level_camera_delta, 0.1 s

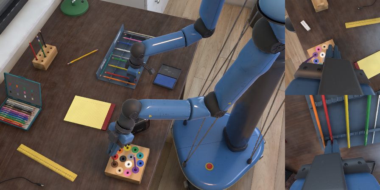R -80 1333 1043, -16 99 6, 32 0 95, 6. L -146 1196 573, -38 86 -33, -65 0 76, 6. Base. Camera 1357, -2 82 58, 100 2 0

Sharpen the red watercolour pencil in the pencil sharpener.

R500500500500500500494 L500501500500500500515 B500500500
